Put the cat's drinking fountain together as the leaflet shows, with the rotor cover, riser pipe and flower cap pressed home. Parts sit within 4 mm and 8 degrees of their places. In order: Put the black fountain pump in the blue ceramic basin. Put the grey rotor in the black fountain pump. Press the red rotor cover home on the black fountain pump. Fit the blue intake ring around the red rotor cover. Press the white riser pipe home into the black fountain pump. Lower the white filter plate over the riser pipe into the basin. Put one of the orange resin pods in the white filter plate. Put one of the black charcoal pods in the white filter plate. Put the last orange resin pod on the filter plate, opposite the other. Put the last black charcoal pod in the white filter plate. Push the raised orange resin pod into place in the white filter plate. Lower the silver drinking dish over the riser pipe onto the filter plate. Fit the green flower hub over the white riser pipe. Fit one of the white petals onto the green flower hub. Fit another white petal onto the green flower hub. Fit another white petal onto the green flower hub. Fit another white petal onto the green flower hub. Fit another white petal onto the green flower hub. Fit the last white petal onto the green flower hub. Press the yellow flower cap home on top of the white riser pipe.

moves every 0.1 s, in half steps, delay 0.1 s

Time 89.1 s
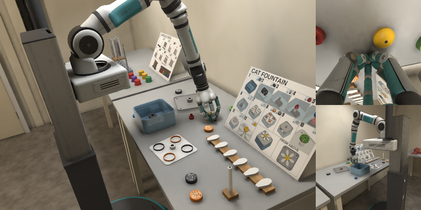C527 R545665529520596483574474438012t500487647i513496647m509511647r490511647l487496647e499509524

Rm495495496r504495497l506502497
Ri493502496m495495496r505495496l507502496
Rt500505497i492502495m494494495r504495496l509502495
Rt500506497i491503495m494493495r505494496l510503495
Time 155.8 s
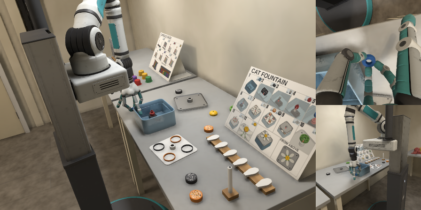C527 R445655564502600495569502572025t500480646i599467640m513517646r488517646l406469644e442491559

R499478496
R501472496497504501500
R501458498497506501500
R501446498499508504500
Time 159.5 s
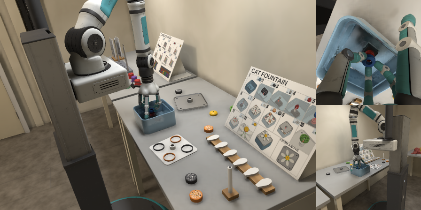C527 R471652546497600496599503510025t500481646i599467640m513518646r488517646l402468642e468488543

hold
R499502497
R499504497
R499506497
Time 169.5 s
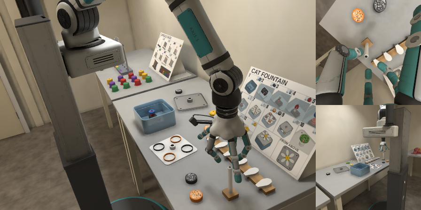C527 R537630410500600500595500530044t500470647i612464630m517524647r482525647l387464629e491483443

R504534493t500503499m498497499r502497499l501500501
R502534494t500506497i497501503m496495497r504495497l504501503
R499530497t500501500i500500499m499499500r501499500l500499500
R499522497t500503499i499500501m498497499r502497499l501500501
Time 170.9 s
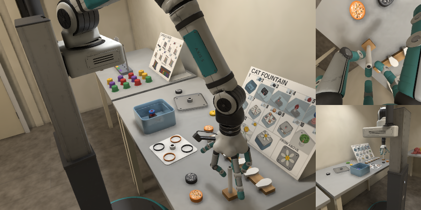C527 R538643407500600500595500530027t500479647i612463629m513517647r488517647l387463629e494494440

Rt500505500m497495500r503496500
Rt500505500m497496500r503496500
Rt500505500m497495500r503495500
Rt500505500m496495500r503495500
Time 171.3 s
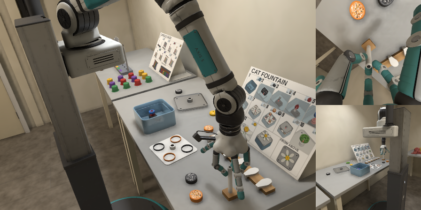C527 R538643408500600500595500530015t500485647i612463629m509513647r491513647l387463629e494494440

Rt500505500r503495500
Rt500506496i498501502m496495496r503495496l502501502
Rt500512491i495502505m493490491r507491492l505502504
Rt500513491i494502505m493489491l506502505
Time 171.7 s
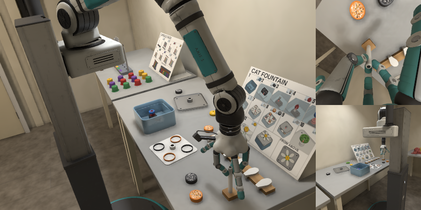C527 R538643408500600500595500530010t500487647i612464630m508511647r492510647l388464630e494494440

Rt500511494i494502505m494491494r505494495l506502505
Rt500512492i494502505m493490493r506492494l506502505
Rt500513492i494502505m493489493r507492494l506502505
Ri494502504l506502504
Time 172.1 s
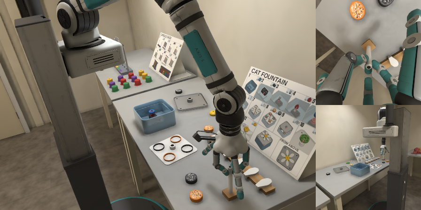C527 R538643408500600500595500530009t500488646i605466636m508511646r493509646l395466635e494494440

Ri494502504m493489492l506502504
Ri496501503l507502504
Ri494502503l507502504
Ri497501502l507502504
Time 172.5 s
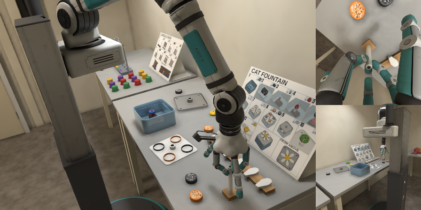C527 R538643408500600500595500530009t500488646i599468641m508511646r493509646l403469641e494494440

R497494501i499500500l506502503
R497490501i498501501
R497486501
R497480501
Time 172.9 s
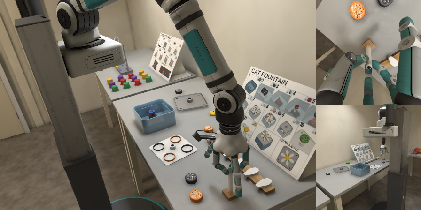C527 R538642408500600500595500530009t500488646i595469642m508511646r493509646l409471644e494493440

R500474500i497501501m493488492l501500501
R500470500
R497468501
R497466501i498500501
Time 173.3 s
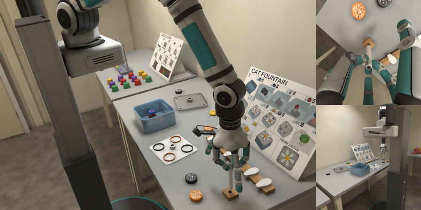C527 R538636408500600500595500530009t500488646i591471644m508510646r493509646l410471645e492488442

R497478501
R497492501
R497498501
hold
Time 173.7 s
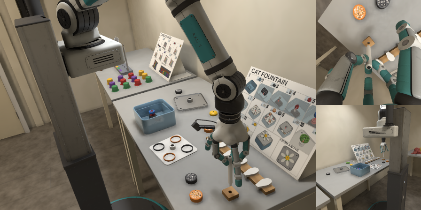C527 R538633408500600500595500530009t500488646i589471645m508510646r493509646l411471645e492486442

R497496503
R493488521
R490476543
R487464567
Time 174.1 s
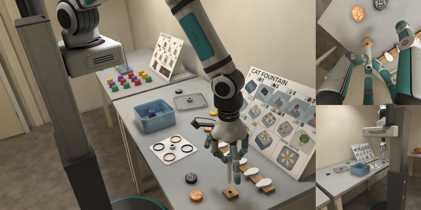C527 R537631410500600500595500530009t500488646i589471645m508510646r493509646l411471645e491485443

R483456585
R480456594
R477460598t500514491m492487491
R471470598t500513492m492488492
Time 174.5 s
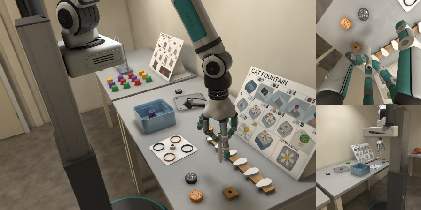C527 R533622432500600499595500530008t500488645i589471645m508510646r493509646l411471645e490470456

R468480599t500515491m491487491
R467486601t500513492i499500500m492488492
R467490603r506492495
R465492602t500514491m492487491r507492494
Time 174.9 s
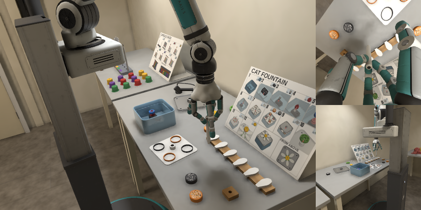C527 R527618454500600499595500530008t500488645i588471645m508511646r493509646l411471645e488462468

R465494602
R466494600t500516490i501500500m491486490r508490493
R466492600t500517488m490484488r509489491
R466492600t500518488m489483488r509488491
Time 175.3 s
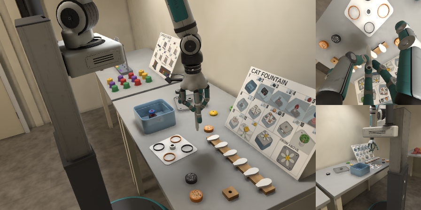C527 R520617473500600499595500530008t500488645i589471645m508511646r493509646l411471645e488459478

R465494602
R463494602
R460494598
R451496593
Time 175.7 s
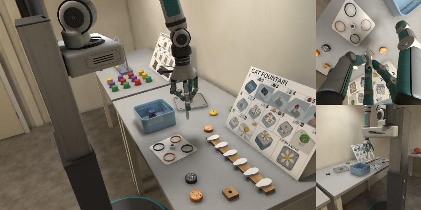C527 R513616496500600499595500530008t500488645i589471645m508510646r493509645l411471645e486456492

R444496589
R434498582
R425500577
R424500574
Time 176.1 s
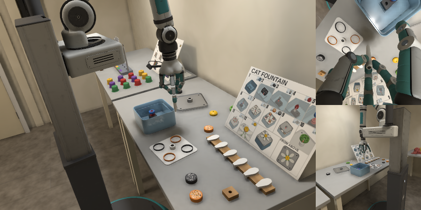C527 R500616515500600499595500530008t500488645i589471645m508510646r493509645l411471645e481454507

R424498572
R422500572
R423504570
R434522561
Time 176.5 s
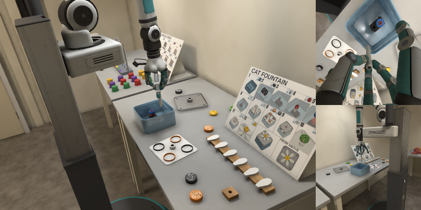C527 R483616531500600500595500530008t500488645i589471645m508510646r493509645l411471645e473453521

R449538547
R474544529
R491542514
R499538502t501516490i499500500m490485488r508492493
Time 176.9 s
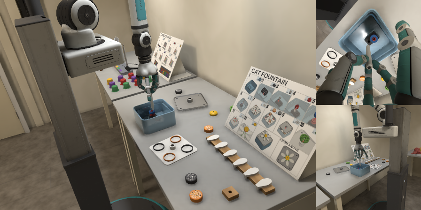C527 R474625540500600499595500530008t500488645i589471645m508510646r493509645l411471645e470459536

R499532497t501512493m492487491r506494496l501500500
R499524497
R497518497
hold
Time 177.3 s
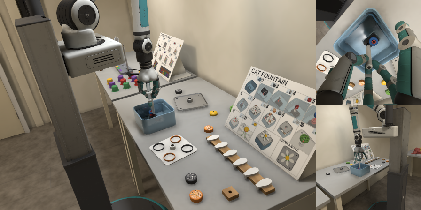C527 R473632540500600500595500530008t500488645i588471645m508510646r493509646l412471645e475467542

hold
R501498498
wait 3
R499498496
R500500494
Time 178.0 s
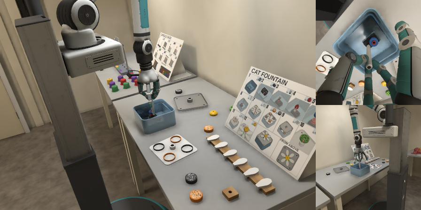C527 R473632540500600500595500530008t500488645i588471645m508510646r493509646l412471645e475468542

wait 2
R501498498
hold
R499500497
R499504497
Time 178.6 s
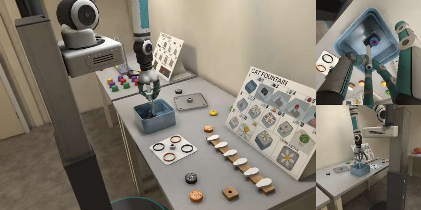C527 R474632540500600500595500530008t500488645i588471645m508510646r493509646l412471645e476468542

R499508497
R499508497
R499506497
R499506497
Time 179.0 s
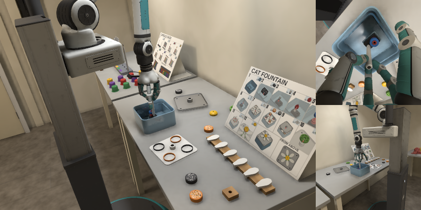C527 R474634540500600500595500530008t500488645i588471645m508510646r493509646l412471645e476470543

R499506497
R499506497
R499504496
R499504496
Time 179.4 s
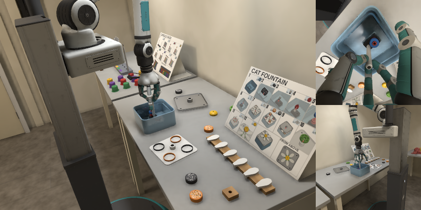C527 R474636540500600500595500530008t500488645i588471645m508510646r493509646l412471645e477472543

R501506498
R500506500
R499504497
hold
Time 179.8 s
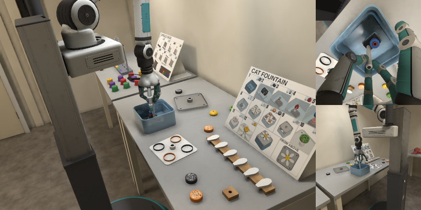C527 R474637540500600500595500530008t500488646i588471645m508510646r493509646l412471645e478473544

hold
R499498497
hold
R499500497
R498502499
R498506499
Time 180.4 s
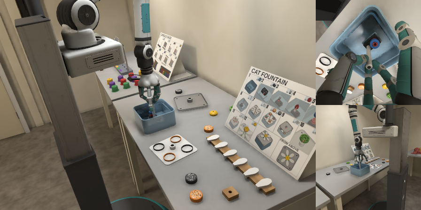C527 R474638540500600500595500530008t500488646i588471645m508510646r493509646l412471645e478473544

R499506497
R499506496
R501506496t501514491i501500500m491487490r507494495l499500500
R501508498t501516490m490485489r508493494
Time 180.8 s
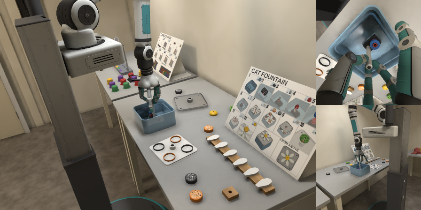C527 R473639540500600500595500530008t500488645i588471645m508510646r493509646l412471645e479475545

Rt501518489m489484488r509491493
R498508499t501518488m489483487r509491493
Rt501518488
R501508498t501518488
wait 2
R499510497
R499512497
Rm489485489r509487489
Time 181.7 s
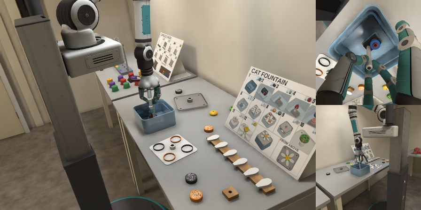C527 R473639540500600500595500530007t500489645i589471645m508510645r494509645l411471645e479475545

R500514500
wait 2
R499510497
R501504498
R501500498
R499496497
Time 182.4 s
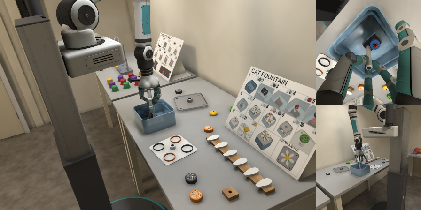C527 R474639540500600500595500530007t500489645i589471645m507510646r493509644l411471645e479475545

R499494497
R499492497t500516490i499500500m490487490r508489492
R499492497t500512493m492489493r506491495l501500500
Rr507491494
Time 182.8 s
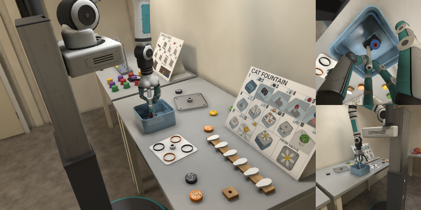C527 R473638540500600500595500530008t500488645i588471645m507511646r493509645l411471645e478474544

hold
hold
R501502498
R501504498
R499504497
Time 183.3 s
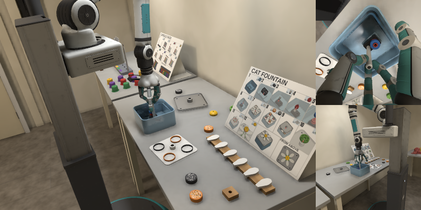C527 R474638540500600500595500531008t500488645i588471645m508511646r493509645l412471645e478474545

R499502496
R499502497t500514492i501500500m492488492r508490493l499500500
Rt500516490m491487490r509489491
Rt500518488m490485489r510487490
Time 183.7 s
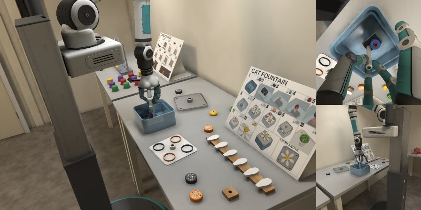C527 R473639540500600500595500530008t500488645i589471645m507510646r493509645l411471645e478474545

Rm489485488r510487489
Rt500516490m490485489r510487490
Rt500506496i499500500m497495497r503497498l501500500
Rt500478507i498501501m515520507r485521508l502501501
Rt500446508i497501501m531542507r467546508l503501501
Rt500429502m537551503r460556502
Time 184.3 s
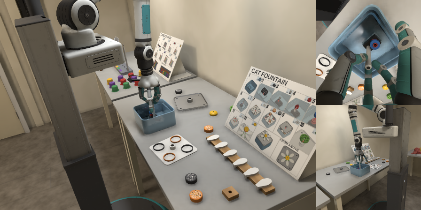C527 R474639540500600500595500530051t500465653i588471646m520527652r480527653l412471646e478475545

Rt500447495i498501501m528539498r468544495
R499498496t500473493m520527493r481526492
Rt500490496m511515494
Rt500495498
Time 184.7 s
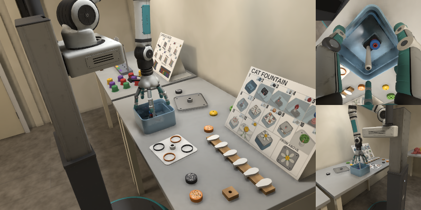C527 R474639540500600500595500530158t500412647i586472647m550569648r448571647l414472646e479475545

hold
Rt500499500
R499490497t500507500i497501500m498498500r502497500l503501500
R499474497t500511500i494502500m496495500r504494500l507502500
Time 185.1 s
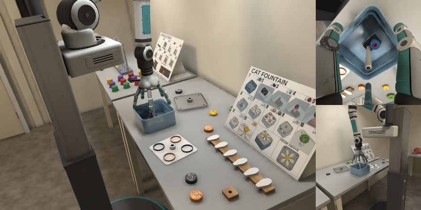C527 R474639540500600500595500530158t500410647i586472647m553572647r447572646l414472646e479475545

R504460487t500511500i491503500m494492500r506492500l509503500
R513452466t500509500i490503500m494492500r506492500l510503500
R522460446t500506500i490503500m494492500r506492500l510503500
R526482433t500505500i490503500m494492500r506492500l510503500
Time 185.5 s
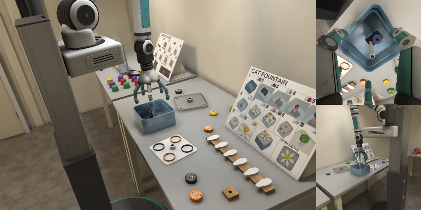C527 R475630536500600500595500530138t500424647i574476647m545563647r454562647l426476647e477467539

R528500425t500504500i490503500m494491500r506491500l510504500
R529506423t500505500i490503500m493491500r507491500l510504500
R531506424t500506500i490503500m493491500r507491500l511504500
R530506421t500507500i490503500m493491500r507491500l511503500
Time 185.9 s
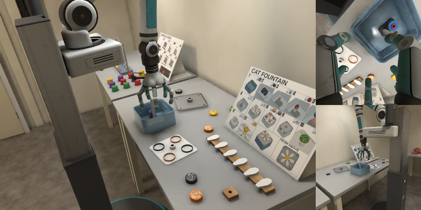C527 R483630518499600500595500531113t500431647i561480647m537551647r463551647l440481647e489466520

R528508421t500508500i490504500m494491500r507491500l511503500
R527512423t500508500i489504500m493490500r507491500l511503500
R525518424t500509500i489504500m493490500r507490500l511504500
R520528426t500509500i489503500m493490500r507490500l511504500
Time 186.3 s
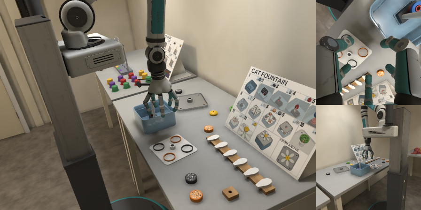C527 R489633501500600500595500531088t500441647i548484647m529540647r471540647l453484647e497469502

R515536427t500509500i489503500m493491500r507490500l511504500
R515542429t500509500i489504500m493491500r507490500l511504500
R513546435t500510500i489504500m493491500r507491500l511504500
R509548446t500511500i494502500m497495500r503495500l505502500
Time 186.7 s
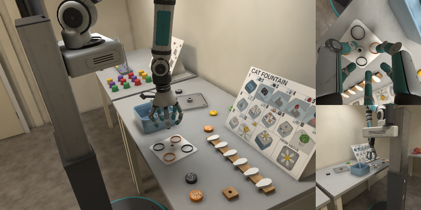C527 R493642486500600500595500531062t500453647i535489647m521529647r480528647l466489647e504479484

R504548461t500511500i494502500m497495500r503496500l506502500
R501544477t500511500
R499536491t500506500
R499528497t500506499i498500499
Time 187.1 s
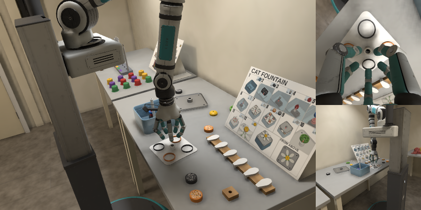C527 R494651480500600500595500531048t500465647i530490647m518525647r482525647l471491647e507487478

R498518499
R498508499t500503500
hold
hold
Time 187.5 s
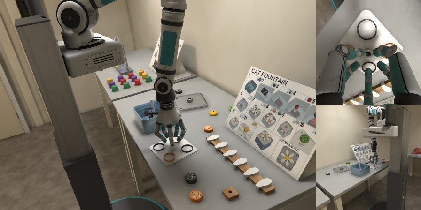C527 R493655480500600500595500530044t500470647i529490646m518524647r482524647l471491647e509492477

hold
hold
hold
R497498501
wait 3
R498506499t500504500i498501501m498497500r502497500l504501500
